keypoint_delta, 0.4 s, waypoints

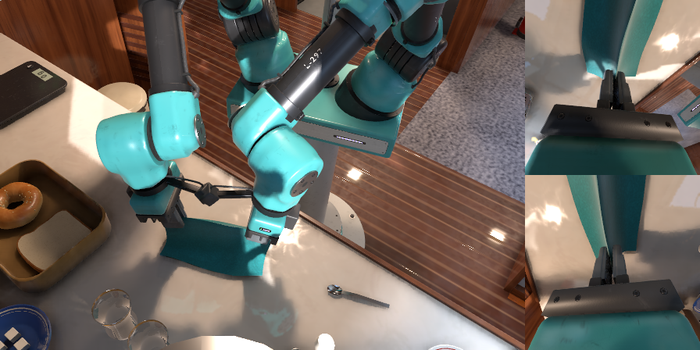R -155 647 458, 21 98 -3, -18 0 -98, 7. L -1 645 426, -21 98 3, 18 0 98, 5. Camera 714, 1 76 66, 100 -1 0

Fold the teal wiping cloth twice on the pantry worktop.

R524441495508499503506499494 L532442494494499498495499507
